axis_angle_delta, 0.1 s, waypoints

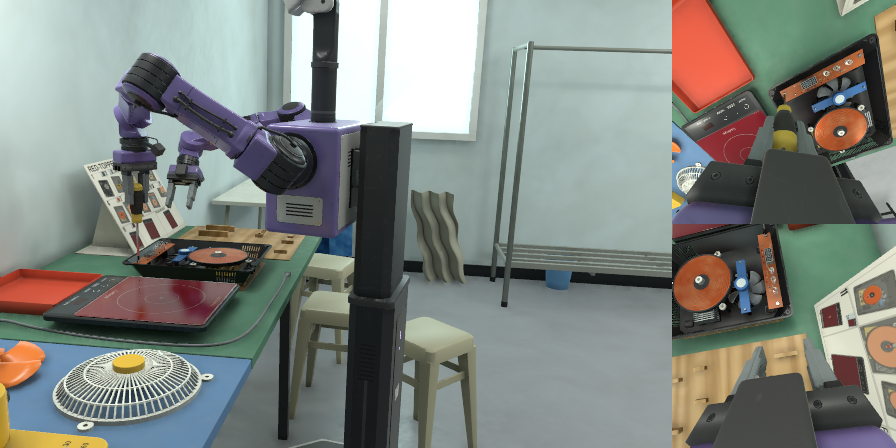R 569 -207 141, -10 57 -82, 98 18 0, 54. L 505 103 214, 0 0 -100, -47 -88 0, 29. Base. Camera -405 1426 510, 27 -94 -22, -96 -29 4

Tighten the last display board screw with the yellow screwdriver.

right position: 0.1 0.0 0.0
left position: 0.1 0.2 -0.3; rotation: 0.01 0.00 -1.00 48.3; gripper: 0.0
base: 0.0 0.0 0.0
